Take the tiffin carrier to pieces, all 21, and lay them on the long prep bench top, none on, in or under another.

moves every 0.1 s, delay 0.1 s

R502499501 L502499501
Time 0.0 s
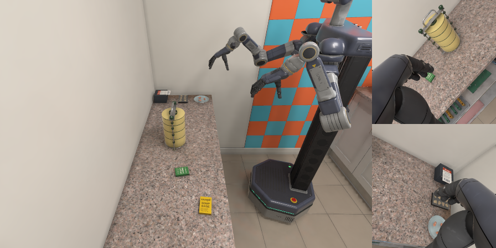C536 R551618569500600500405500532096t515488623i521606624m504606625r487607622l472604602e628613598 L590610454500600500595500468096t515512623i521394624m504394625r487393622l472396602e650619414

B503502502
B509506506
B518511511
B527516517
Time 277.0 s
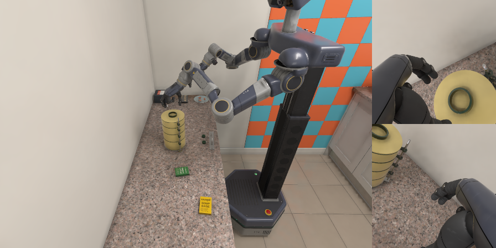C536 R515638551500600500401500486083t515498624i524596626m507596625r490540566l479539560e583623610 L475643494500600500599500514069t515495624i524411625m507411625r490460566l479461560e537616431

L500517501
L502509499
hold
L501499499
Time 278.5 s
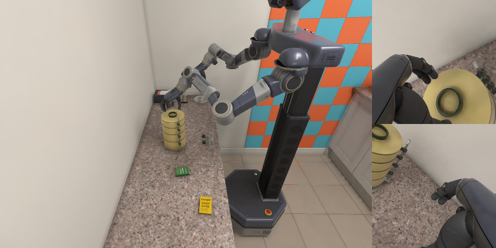C536 R515638551500600500401500486083t515498624i524596626m507596625r490540566l479539560e583623610 L475651495500600500599500514068t515495624i524412625m507412625r490460566l479461560e539619431

L502513499t500499500i500502500m499500500l501500500
L501512500t500499500m500501500
L502511499
L502507499e501501498
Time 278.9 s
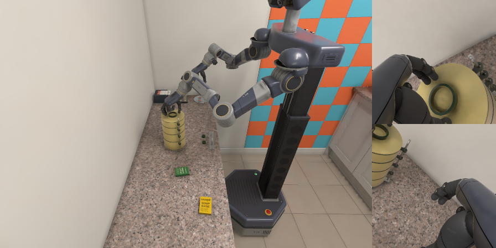C536 R515638551500600500401500486083t515498624i524596626m507596625r490540566l479539560e583623610 L475657494501600500599500515064t515493624i524414625m506413625r490460566l479461559e540622431

hold
hold
Lt500496500i500505500m500504500
Lt500495500i500506500m500505500
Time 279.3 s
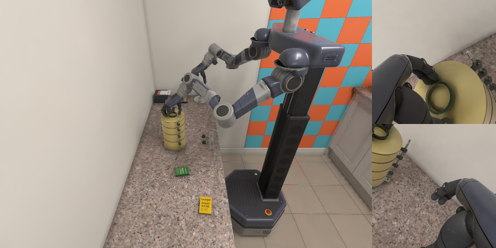C536 R515638551500600500401500486083t515498624i524596626m507596625r490540566l479539560e583623610 L475658494500600500599500515063t515492624i524414625m507414625r490460566l479461560e540622430

Li500506500
Lt500496500i500505500m500505500
Lt500496500i500505500m500505500
Lt500496500i500505500
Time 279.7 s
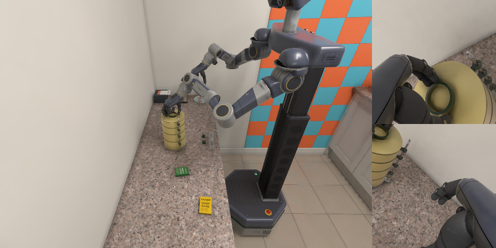C536 R515638551500600500401500486083t515498624i524596626m507596625r490540566l479539560e583623610 L475658494500600500599500515052t515487624i524421625m506419625r490460566l479461560e540622430

Lt500496500i499500500m500504500
Lt500496500m500504500
Lt500501500m500504500
Lt500496500i500503500m500501500
L501497499t500487498i500507499m500504499r500499498l500500498
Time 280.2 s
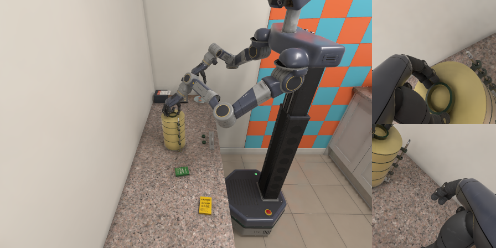C536 R515638551500600500401500486083t515498624i524596626m507596625r490540566l479539560e583623610 L475658494500600500599500515048t515486625i523422625m506423625r490460566l479461560e540622430

L501493499t501479496i500510499m500507498r500500497l500500497
L500491500t501480496i499510499m500509498
L500491500t502480496i499512498m499510497r500500497l501500497
L501490500r500500497
